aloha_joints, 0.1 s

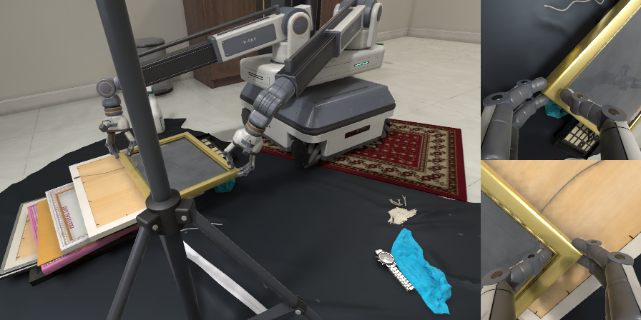R joints 104 78 272 11 -76 22, -75 -844 130, 17 -7 -98, -62 -78 -5, 29, tips 0 -21 143, 12 22 148, -12 27 148. L joints -66 76 275 27 -63 110, 255 -543 135, -27 -38 -88, -54 -70 47, 14, tips 0 7 141, 12 -26 148, -12 -23 148. Torso joints 8. Camera 959 -868 636, -76 38 -52, 48 88 -6
[-1.159, 1.330, 0.275, 0.466, -1.104, 1.913, 0.11, 0.000, 0.007, 0.141, 0.012, -0.026, 0.148, -0.012, -0.023, 0.148, 1.821, 1.360, 0.272, 0.192, -1.332, 0.387, 0.23, 0.000, -0.021, 0.143, 0.012, 0.022, 0.148, -0.012, 0.027, 0.148, 0.008]

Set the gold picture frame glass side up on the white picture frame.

[-1.164, 1.325, 0.277, 0.483, -1.092, 1.909, 0.00, 0.000, 0.007, 0.141, 0.012, -0.010, 0.143, -0.012, -0.007, 0.143, 1.816, 1.354, 0.270, 0.196, -1.332, 0.389, 0.11, 0.000, -0.018, 0.142, 0.012, 0.005, 0.142, -0.012, 0.008, 0.142, 0.008]
